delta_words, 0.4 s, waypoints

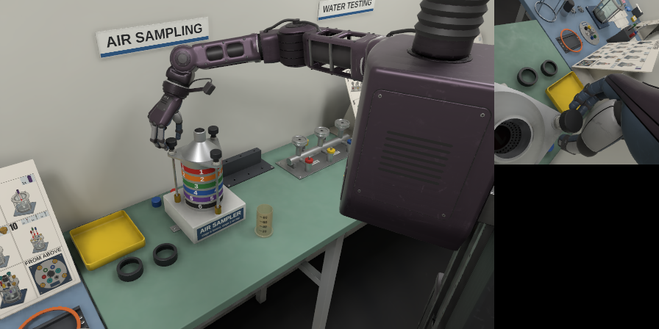R -185 457 815, 4 98 17, -63 16 -76, 33, tips 12 17 104, 20 62 105, 5 62 105, -8 34 55, -18 32 50. Base. Camera 1487, 1 54 84, 100 -1 0

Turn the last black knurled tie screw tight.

R near 3 tipnear 2 ccw 9 tipright 4 open 1t500500500i501501500m500500500r500499500l501500499
